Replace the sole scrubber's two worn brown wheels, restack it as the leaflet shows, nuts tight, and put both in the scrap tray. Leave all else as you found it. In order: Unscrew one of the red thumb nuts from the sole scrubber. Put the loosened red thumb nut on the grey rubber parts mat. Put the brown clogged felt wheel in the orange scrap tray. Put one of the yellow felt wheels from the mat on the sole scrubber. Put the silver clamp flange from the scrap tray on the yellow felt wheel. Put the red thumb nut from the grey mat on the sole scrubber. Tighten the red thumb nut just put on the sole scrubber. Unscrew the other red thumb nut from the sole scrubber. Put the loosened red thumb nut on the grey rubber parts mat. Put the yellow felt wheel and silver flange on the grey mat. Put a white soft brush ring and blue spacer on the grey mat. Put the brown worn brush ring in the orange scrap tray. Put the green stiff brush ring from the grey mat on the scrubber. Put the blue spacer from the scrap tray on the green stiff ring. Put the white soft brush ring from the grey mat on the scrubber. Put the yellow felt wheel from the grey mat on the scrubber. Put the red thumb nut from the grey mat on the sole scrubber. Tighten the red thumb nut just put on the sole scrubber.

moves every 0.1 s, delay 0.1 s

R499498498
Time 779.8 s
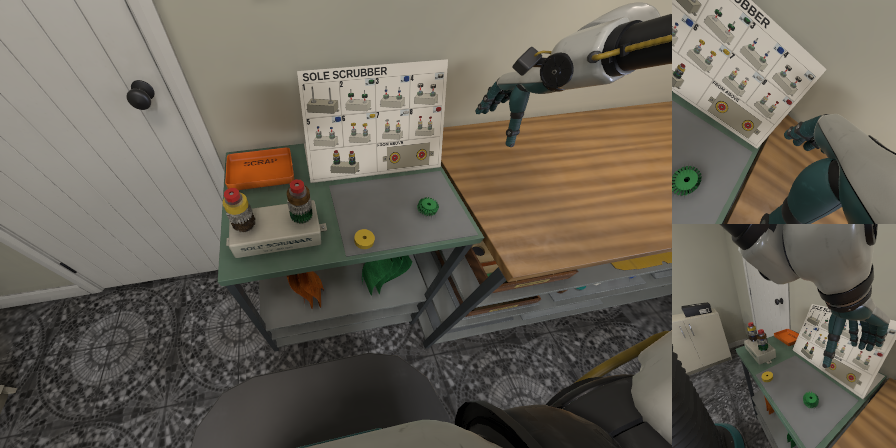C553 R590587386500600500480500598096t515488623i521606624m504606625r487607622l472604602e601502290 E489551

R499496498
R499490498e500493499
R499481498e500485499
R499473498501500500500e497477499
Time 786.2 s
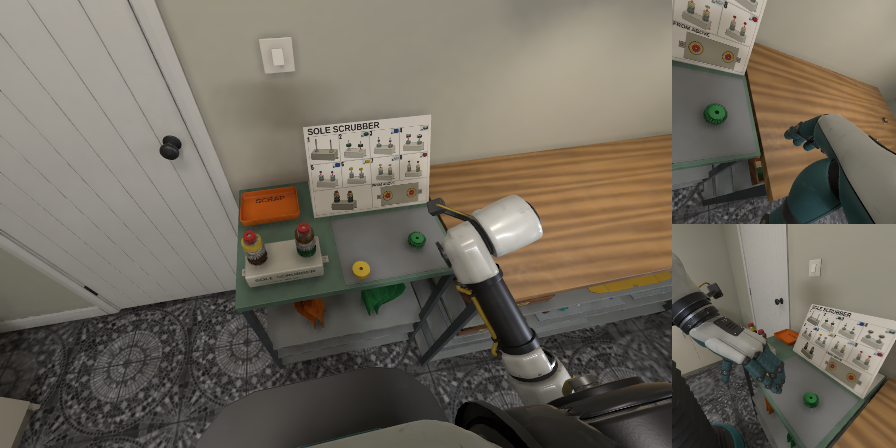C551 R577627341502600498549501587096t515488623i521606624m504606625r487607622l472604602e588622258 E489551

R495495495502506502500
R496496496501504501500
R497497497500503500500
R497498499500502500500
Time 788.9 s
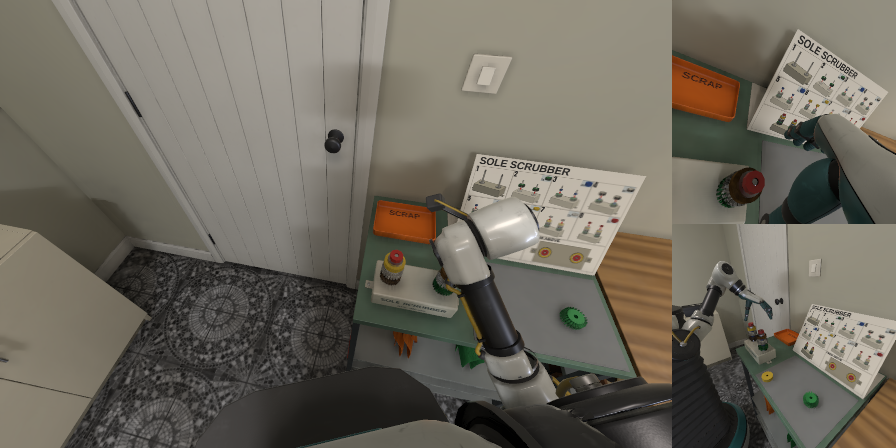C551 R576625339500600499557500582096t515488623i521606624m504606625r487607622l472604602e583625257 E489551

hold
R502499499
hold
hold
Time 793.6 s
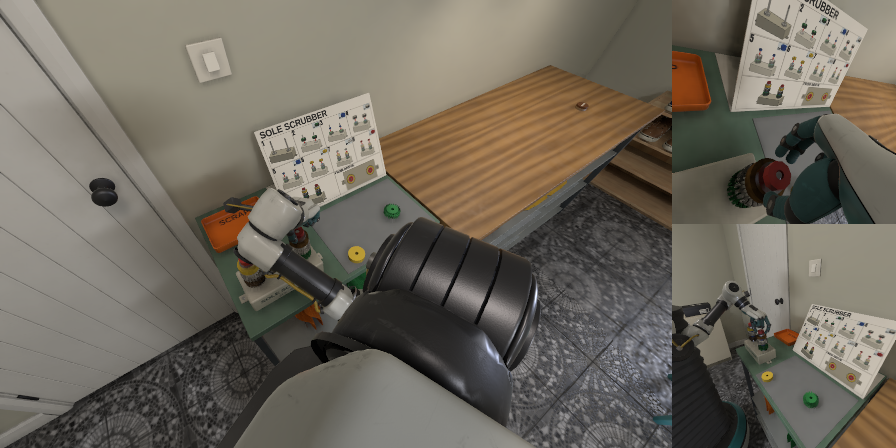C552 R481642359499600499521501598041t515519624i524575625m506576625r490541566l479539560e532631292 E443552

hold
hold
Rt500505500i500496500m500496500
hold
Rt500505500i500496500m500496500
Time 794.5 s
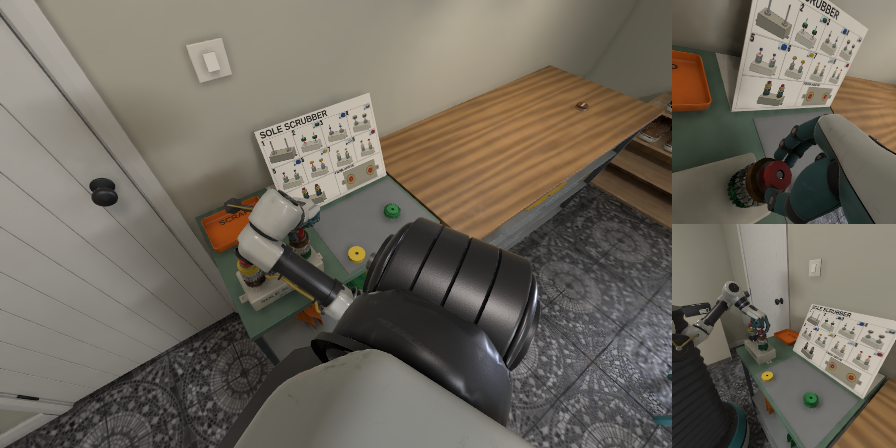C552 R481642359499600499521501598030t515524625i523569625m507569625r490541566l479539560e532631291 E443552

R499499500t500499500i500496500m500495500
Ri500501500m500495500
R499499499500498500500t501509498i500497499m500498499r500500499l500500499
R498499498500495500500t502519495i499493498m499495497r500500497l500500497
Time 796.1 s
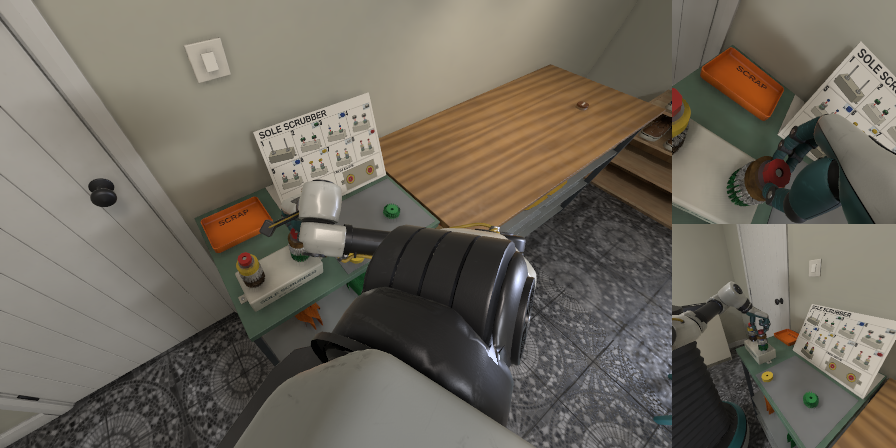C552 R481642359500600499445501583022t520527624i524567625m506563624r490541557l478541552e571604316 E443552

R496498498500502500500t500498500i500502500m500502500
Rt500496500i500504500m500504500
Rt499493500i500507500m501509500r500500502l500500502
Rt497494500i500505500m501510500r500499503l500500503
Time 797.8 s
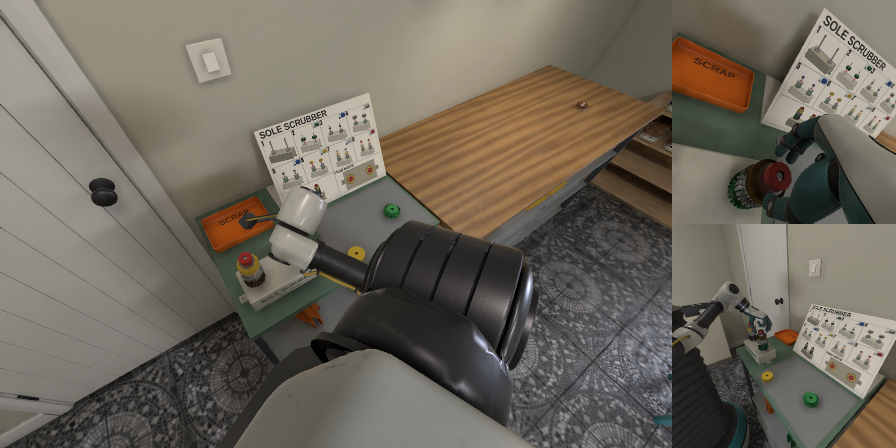C552 R480642360499600500483500599042t515518624i524575625m506576625r490540566l479539559e549626298 E443552

R498499498500525499500t501512498i499494499m500495499r500500498l500500499
R499499499500512499500t500505500i500498500m500498500r499500500l500499500
Rt500498500i500501500l500500501
Rt500494501r500500501l500500501
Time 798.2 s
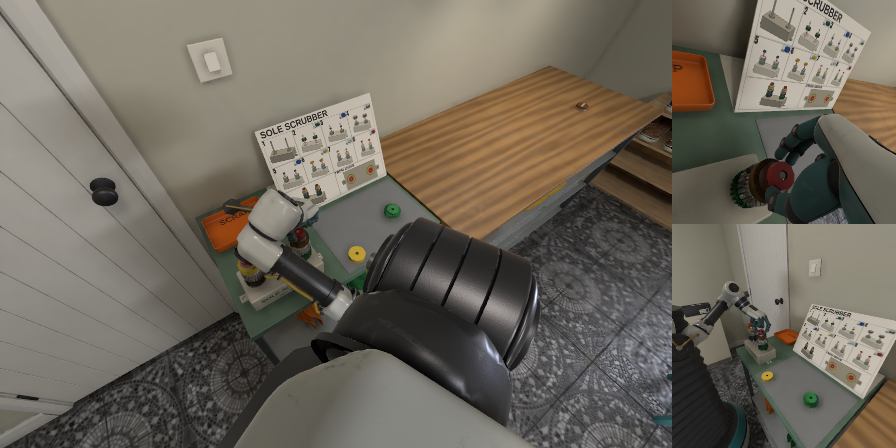C552 R480642359499600499520501598031t515525624i523571625m506572624r490540565l479539559e532631291 E443552

Rt500496500
Rt500504500i500496500m500496500
hold
Ri500496500m500496500
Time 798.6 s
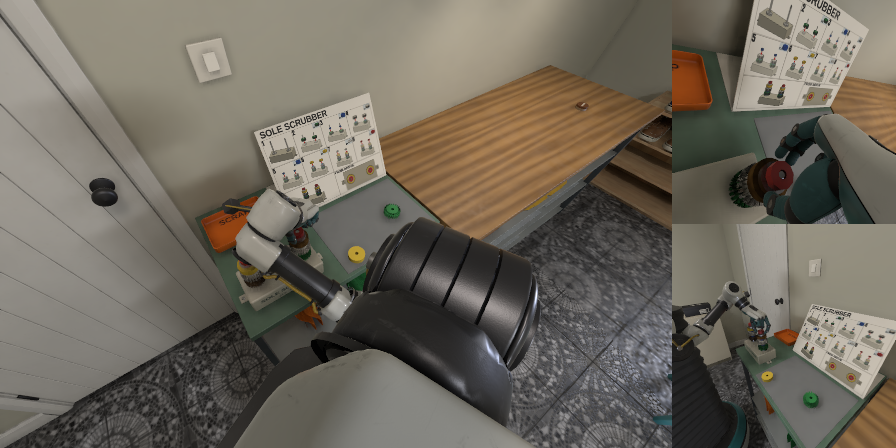C552 R480643359500600499521501598036t515521624i523572625m506572625r490540566l478539560e531631291 E443552

Rt500504500i500496500m500496500
Ri500496500m500496500
Rt500499500i500496500m500499500
R500499499500499500500t500501500i501500500
R500499499500497500500t501511498i500496499m500496499r500500498l500500498
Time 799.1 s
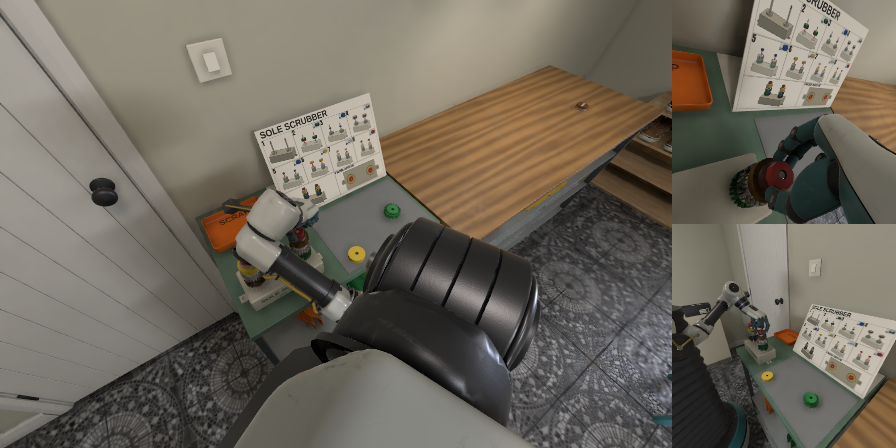C552 R480642359500600499521501598027t515525624i524567625m506568625r490540566l478539560e531631291 E443552

R499499499500490500500t502521495i499492498m500491497r500500497l501500497
R499498499500480500500t501519495m500492497r500500497
R500498500500472500500t501519494i498491498m500491497r500500497l501501497
R500499501501466500500t500521493i498490497m500490496r500500497
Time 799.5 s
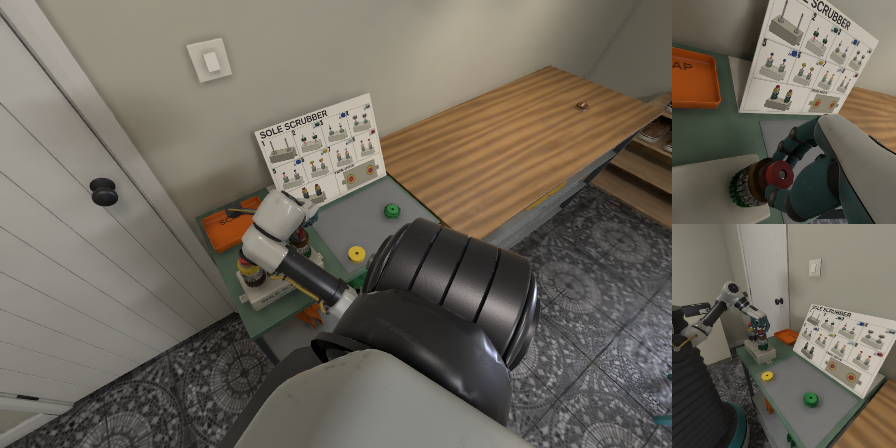C552 R480642359500600499507501600024t517527624i524566625m506566625r490540563l479539557e537630293 E443552

R499498501501465501500t497523492i498488496m500490496r500500497l500500498
R498498500500467501500t494526491i499487496r500500497l500500498
R498499499500471500500t491525491l500500498
R499499499500479500500t490525491r500501497l500501498
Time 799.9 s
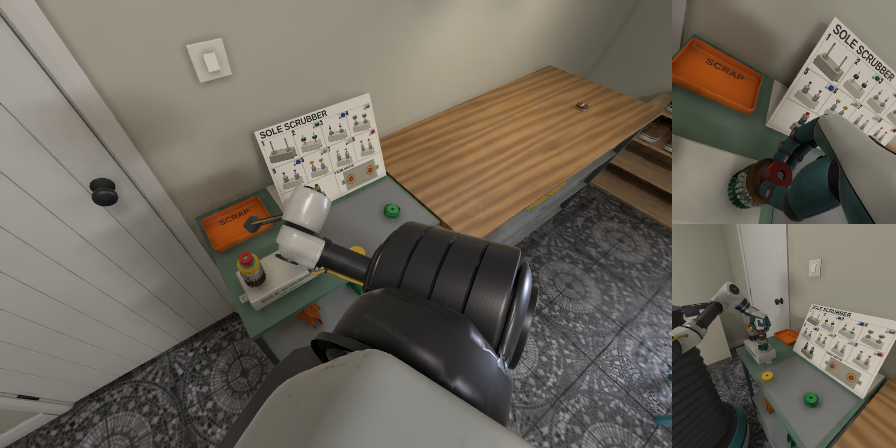C552 R480642359500600500463500593021t523528624i523565625m505564624r490540560l479540554e560619305 E443552

R499499499500487500500t487524491l500501498
hold
Rt490517495i499492498m501494498
R499499499500501500500t497505499i500498499m500498499l500500501
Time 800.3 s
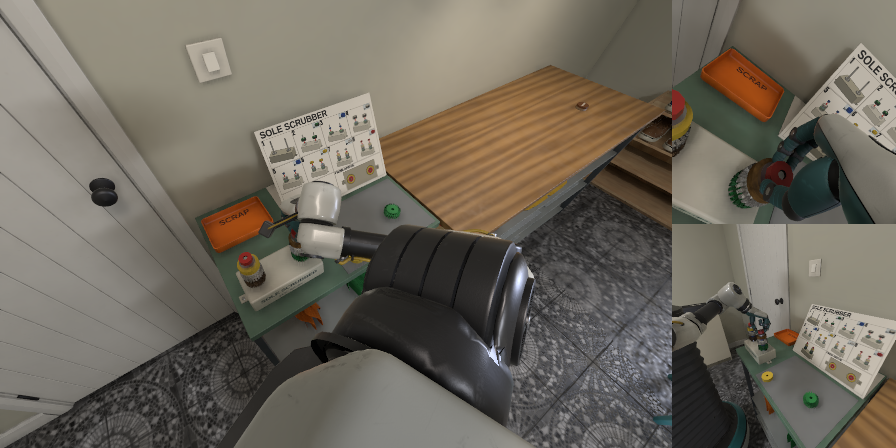C552 R480643359500600500445500583020t524529624i524565625m505564624r491541557l478541552e571607315 E443552

R499499500500503500500t501499500i500501500m500501500r500500501
Rt501497500i500503500m500503500
Rt499495500i500505500m500505500
Rt494491500i500508500m501508500r500499503l501498503
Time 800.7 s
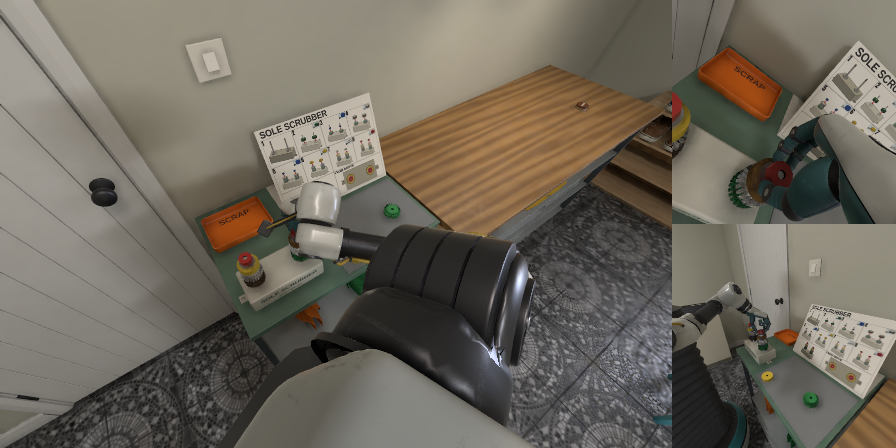C552 R480642359500600500447500585025t525527624i524567625m505566624r491541558l478541553e569608314 E443552

R498499499t492493500m501506501r500498503l500499504
Rt493496500i500503500r500500505
Rl500500503
R498499499500502500500t498499500i500501500m500501500r499501503
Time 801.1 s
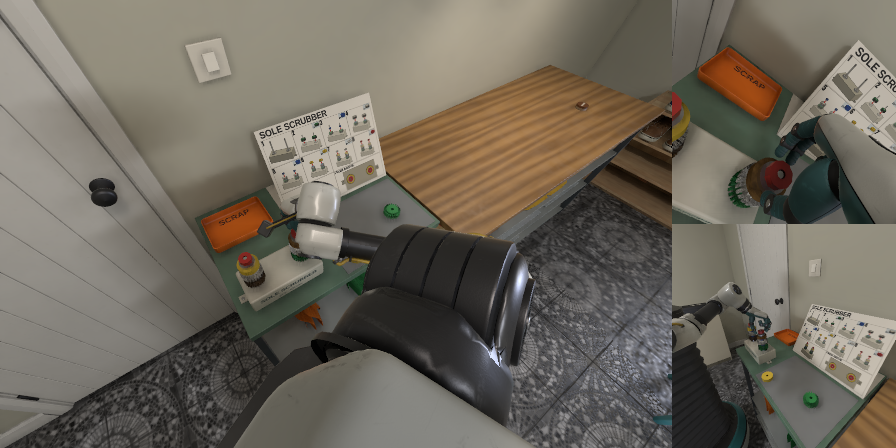C552 R480642359500600500447500585040t518519624i524574625m506574625r491539562l478540556e569608313 E443552

R498499499500504500500
R499499500500512500500t499500500r500500502l500500501
R499499500500523500500
R498499499500532500500l501500501
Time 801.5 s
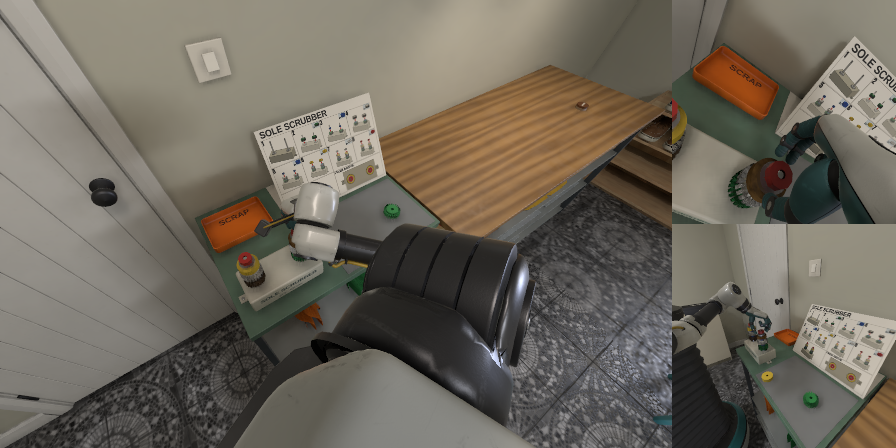C552 R480642359500600500453500588042t516518624i524575625m506575625r490540565l478539558e566613310 E443552

R497499498500536499500
R498499498500538499500
R498499499500539499500
R499499499500536499500t500502500i500499500m501499500
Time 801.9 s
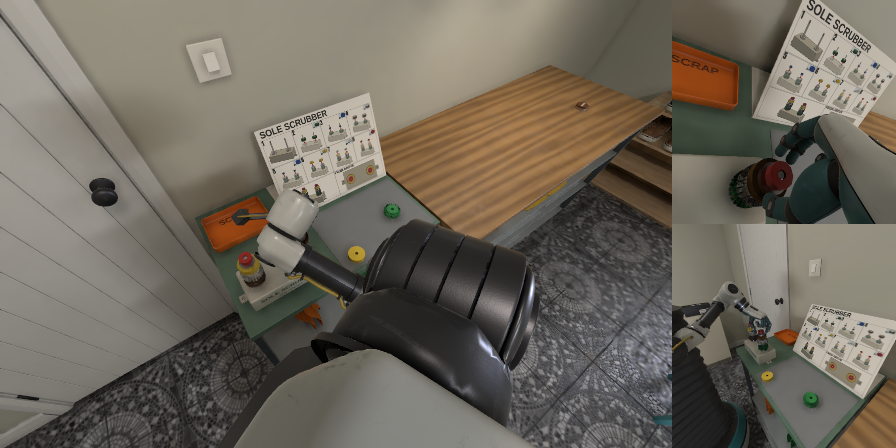C552 R480642359499600500498500600042t515518624i524575625m506575625r490540566l479539559e541629294 E443552

R499499500500525499500t500509499i499496500m500496499r500500499l500500499
R500499500500513499500t500502500i499499500m500499500r499500500l500499500
Ri500499500
R500498499500502500500r500500501l500500501
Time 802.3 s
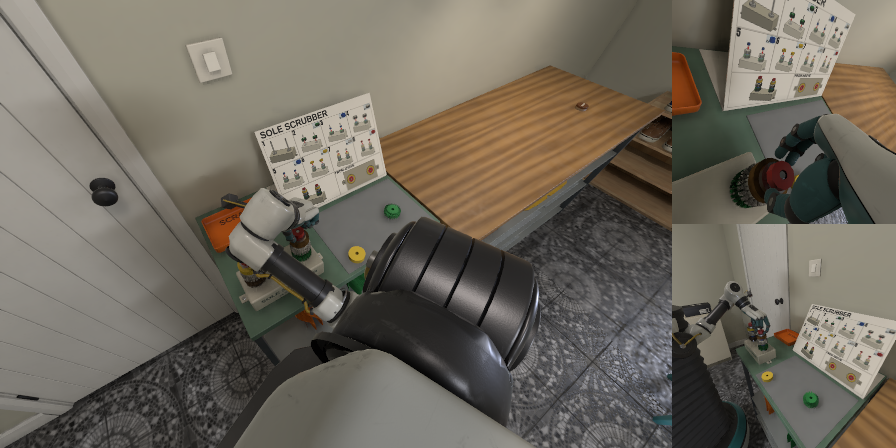C552 R480643359500600499534501594034t515524624i523573625m506572625r490540565l479539559e527631291 E443552

hold
Rt500504500i500495500m500495500
hold
Rt500504500i500495500m500495500
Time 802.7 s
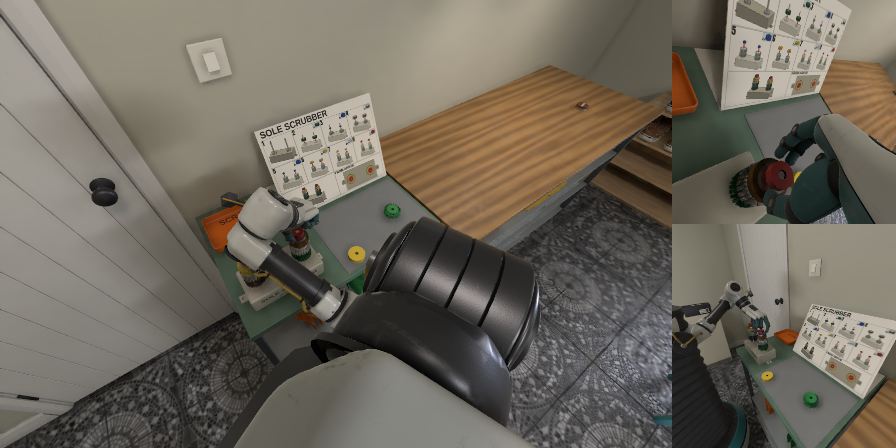C552 R480642359499600499535501594035t515522624i524572625m506572625r490540566l479539560e526631291 E443552

Rt500503500i500495500m500495500
Rt500499500i500495500m500495500
Rt499500500i500499500m500499500
Rt500511498i499496499m500496498r500500498l500500499
Rt502521494i499492497m500492496r500500497l501500497
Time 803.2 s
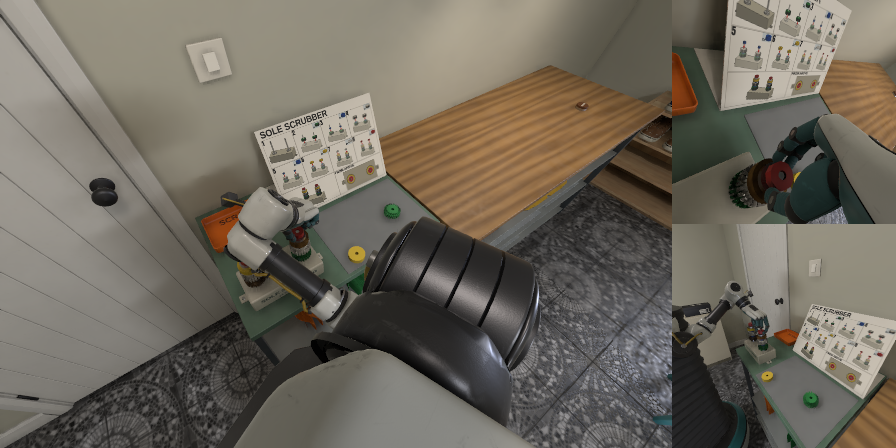C552 R480642359499600499535501594027t515524624i524566626m506567626r490540566l479539560e526631291 E443552

R499499499500499500500t502526492i498489496m500488495r500500497
R499499499501497500500t502524492r500500497l501500497
R500498500501492500500t502524492i498488496m499487495r500500497
R500498499500483500500t501520494i499490497m499490496r500500497l500500498
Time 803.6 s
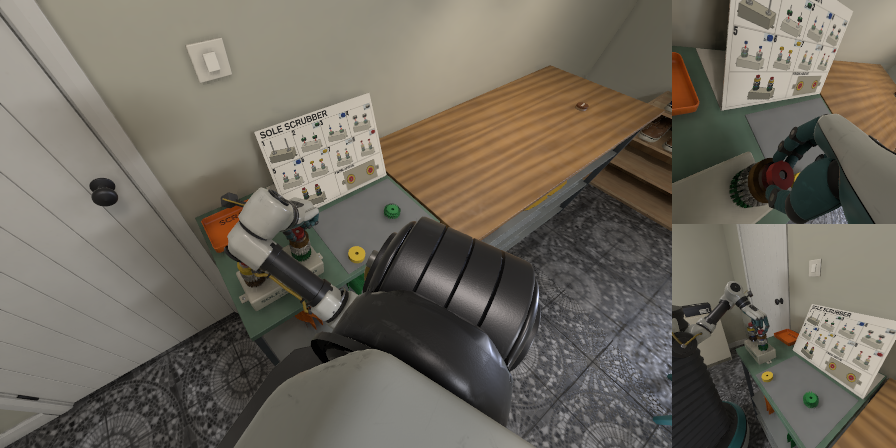C552 R480643359499600500534501594024t516527624i523565625m506566625r490540563l479539557e527631291 E443552

R500498500500473500500t501519495i499491498m500490497r500500497l500500498
R500499500500463500500t499522493i499489497l500501498
R500499500500458500500t497525492i499488497m500490496r500501497l500501498
R499499499500460500500t494525491l500501498
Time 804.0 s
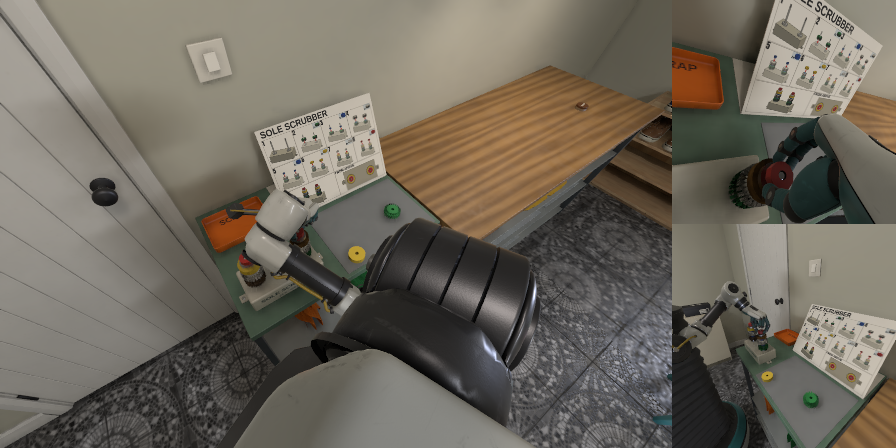C552 R480643360500600500501500600023t521527624i523564625m506564625r490540559l479539554e540629294 E443552

R499499499500465500500t492524492l500501498
R499499499500470500500r499501499
R500499499500480500500
R499499500500488500500
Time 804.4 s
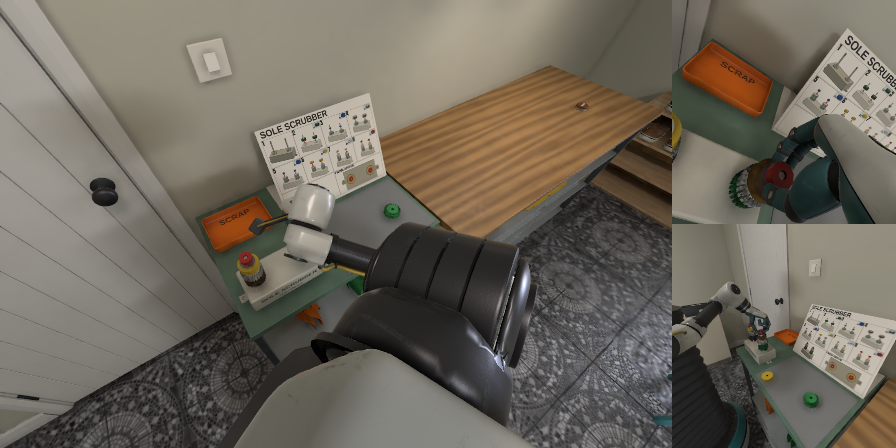C552 R480642359500600500453500588022t519527624i524564625m505565625r490541557l478541552e565614310 E443552

Ri498490497r500501499l500501499
R500499500500499500500t497516495i498494498m500493497
R500499500500502500500t500504499i500499499m500498499r500500501l500499500
R499499500500503500500t501498500i500501500m500501500r500499501l500499501
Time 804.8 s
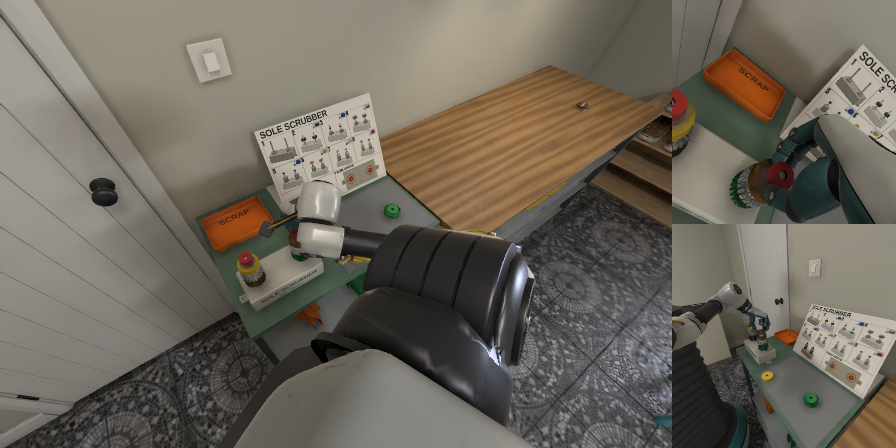C552 R480642359500600499444500583023t517527624i524564625m505566625r490542556l478542551e571606315 E443552

R499499500500503500500t500496500i500503500m500503500
Rt500494500i500508500m500506500r500500501
Rt498493500i499510500m500508500r500499504l501500501
Rt498496500i499507500m501504500l501499505
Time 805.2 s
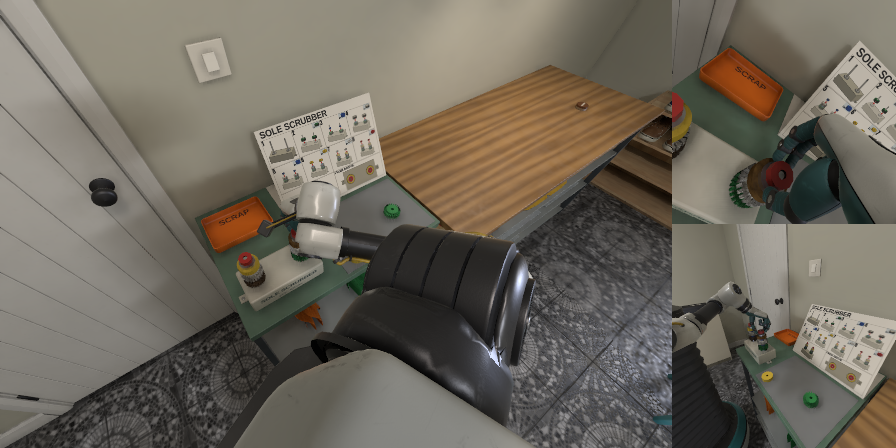C552 R480642359500600499447500585031t518523624i525569625m505570625r490541557l478541552e569608314 E443552

Ri499502500
Rt499500500r500500502l500499503
Rt499500500r500500502l500500502
R497499500r500500502
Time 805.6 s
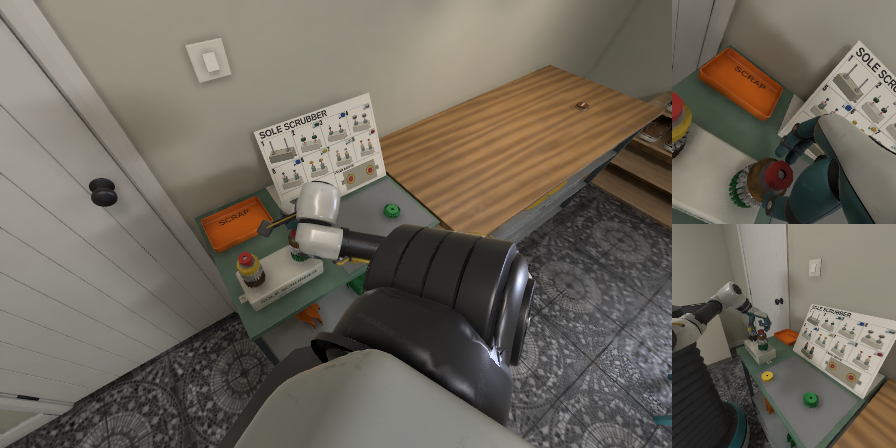C552 R480642359500600499447500585040t516519624i524575625m506574625r490540562l478540556e569608314 E443552

Rr500500502l500500502
Rr500500502
Rr500500502
Rr500500502l501500501
Rt500502500i500498500m500498500
R493499497501502500500t500505500
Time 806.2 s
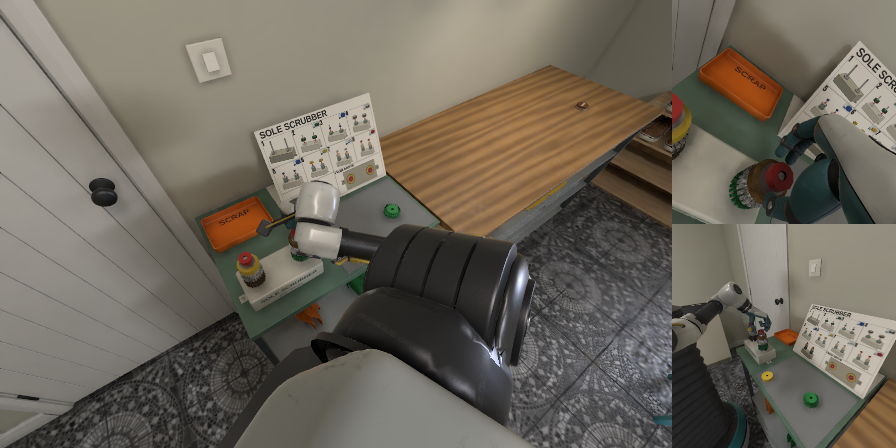C552 R480642359500600499447500585040t515519624i524575625m506574625r490540565l478539559e569609313 E443552

R485498494501506500500t500501500i500499500m500499500
R478498490500508500500t500507499i500497500m500497499r500500499
R476497488500508499500t500499500i500499500m500500501r499500500
R485497500500510499500m500501500r500500501
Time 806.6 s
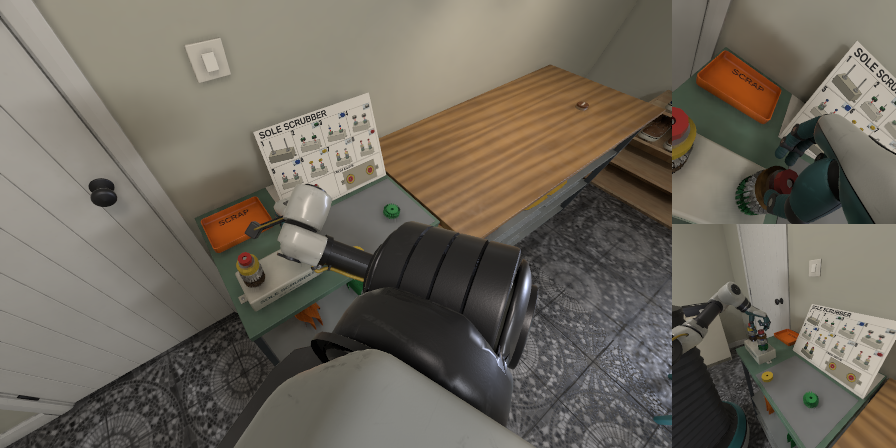C552 R475642357499600500452500588034t515523624i523572625m506572625r490540566l479539559e555622302 E443552

R501498520500513499500r500500501
R522500530500515500500
R539500522500516500500
R544500503500516500500t497501500
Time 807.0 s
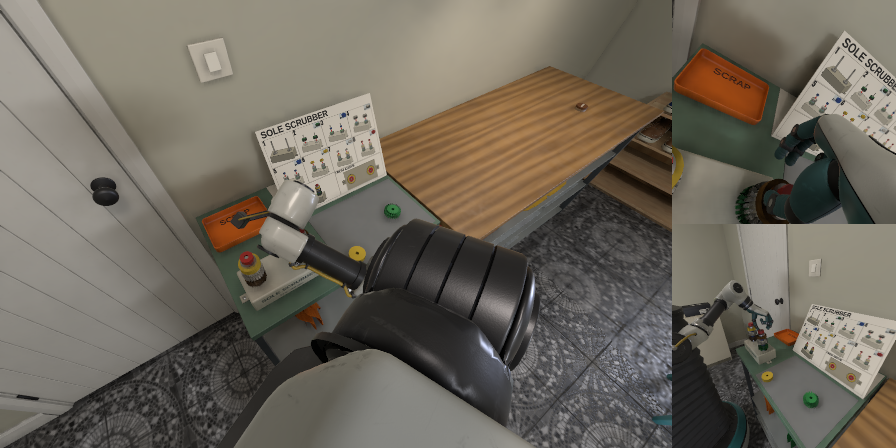C552 R476642363500600500467500595037t518520624i524572625m506573625r490540567l479539559e550624304 E443552

R534500483500516499500t489506500
R514499472501515500500t490513499
R488499473500514500500t496504499
R470499480500512499500t497501500
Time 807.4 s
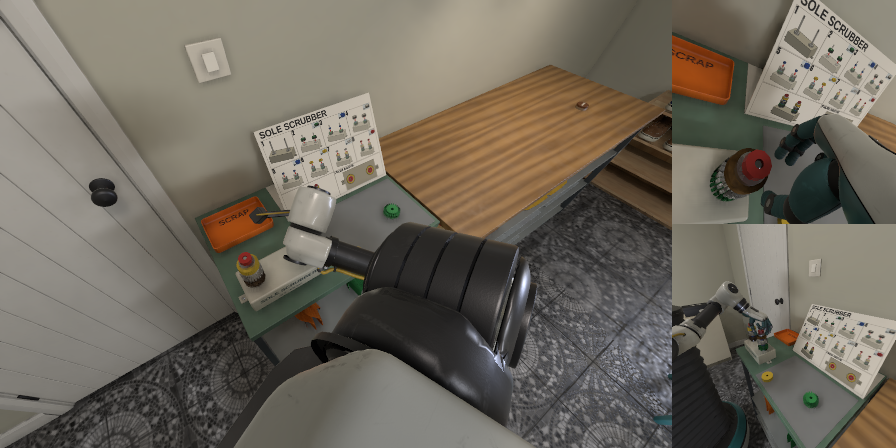C552 R487642359499600500489500599036t518521624i523572625m506573625r490540567l479540559e559620302 E443552

R462500489500511499500
R461501503499509500500
R466501518499508500500i500489499m501493499
R490500527499506500500i500497500m501490499
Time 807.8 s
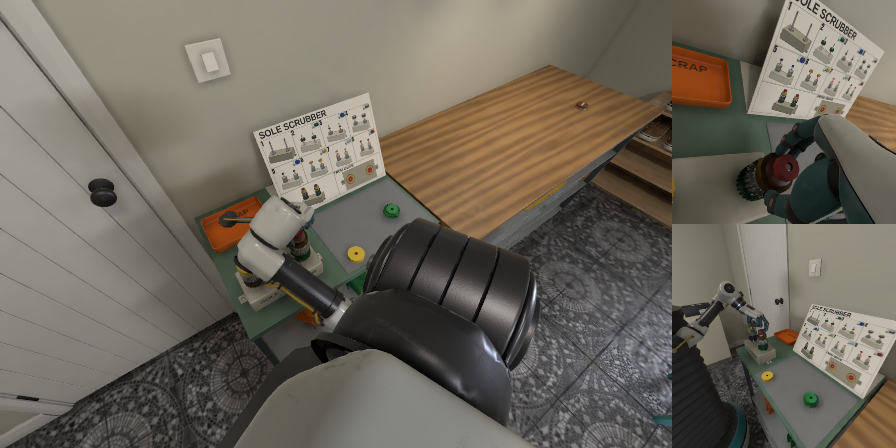C552 R476642356499600500506500600041t515522624i524574625m506580626r490540567l479540559e529632286 E443552

R517500527500503500500m500497500
R541499512i500501500m500500501
R549497492i500501500m500501500
R537496474t493503500
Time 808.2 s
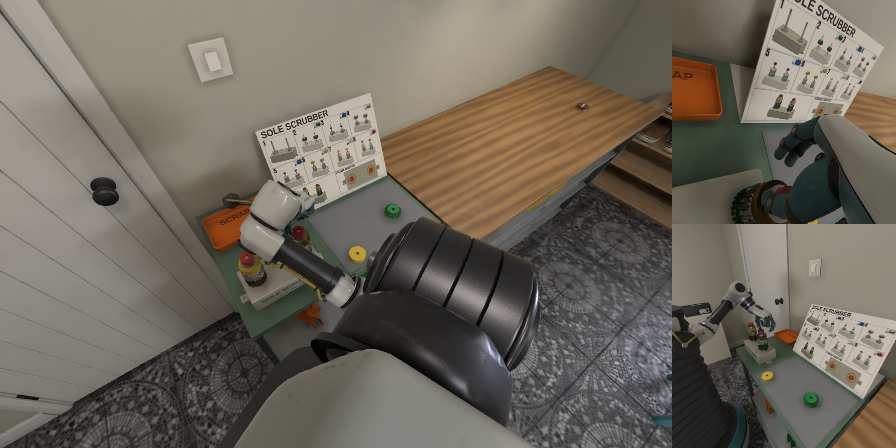C552 R480643365499600500511500599038t524518625i524571625m506571625r490540567l479540559e538628299 E443552

R516496466t484512500
R481497472t494507499
R456497484t497502499
R449497505t499500500
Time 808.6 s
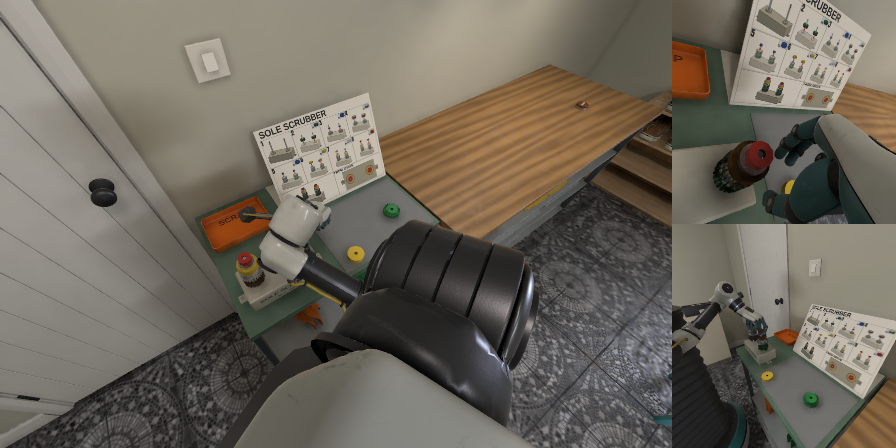C552 R485642355499600500511500599036t516521625i524572625m506572625r490540567l479540559e541630289 E443552

R457499522i501487499
R485499528i500492499m501489498
R518498527i500499500m500497500
R542498512
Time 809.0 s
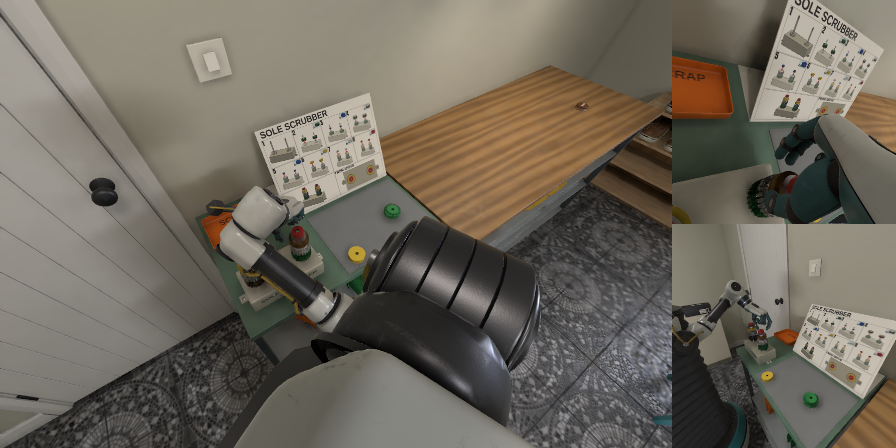C552 R473641361500600500511500599035t515521625i523571625m506572625r490540567l479540559e525631291 E443552

R549498494
R535498476t493502500
R515499467t480510500
R482500472t492508499
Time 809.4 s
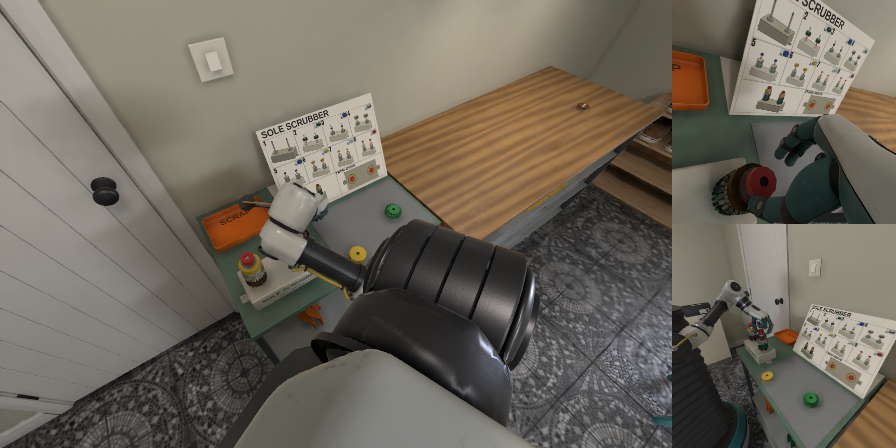C552 R487641361500600500512500599042t521515625i523572625m506572626r490540567l479540559e549626299 E443552

R458500484t498502499
R451500504
R458501521t501499500i501488499
R486501528i500493499m501489497
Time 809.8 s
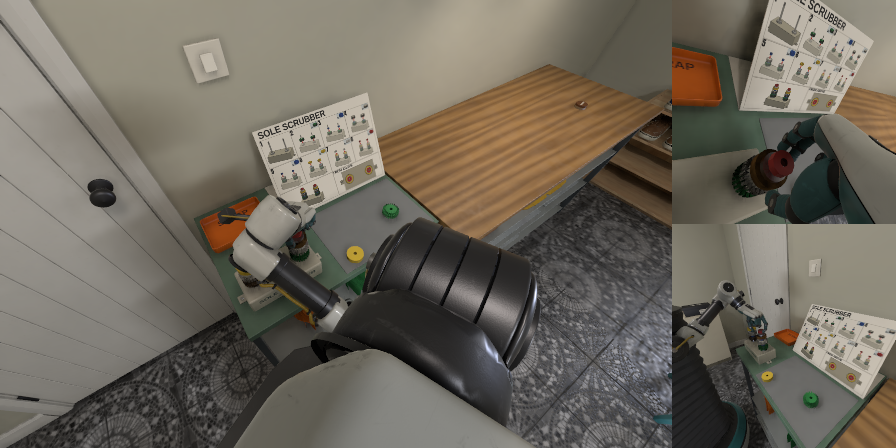C552 R476641356500600500512500599042t514522624i523577626m505582627r490540567l479540559e526632285 E443552

R519498527i500499500m501497499
R543498511
R549498493m500501500
R536499475t493502500m500501500
